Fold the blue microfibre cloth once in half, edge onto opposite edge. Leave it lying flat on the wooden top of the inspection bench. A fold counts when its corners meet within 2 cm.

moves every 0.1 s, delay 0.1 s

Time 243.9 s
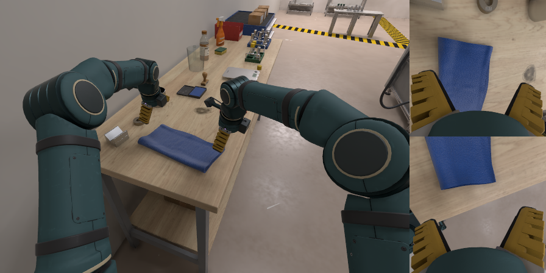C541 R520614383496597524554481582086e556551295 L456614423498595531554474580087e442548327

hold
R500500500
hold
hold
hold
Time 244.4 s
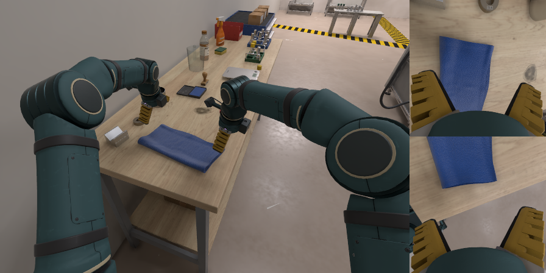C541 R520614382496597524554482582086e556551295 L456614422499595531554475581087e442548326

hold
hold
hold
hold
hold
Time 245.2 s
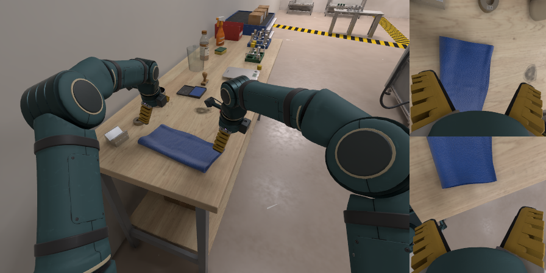C541 R520614382496597524554482582086e556551295 L456614422499595531554475581087e442548326

done
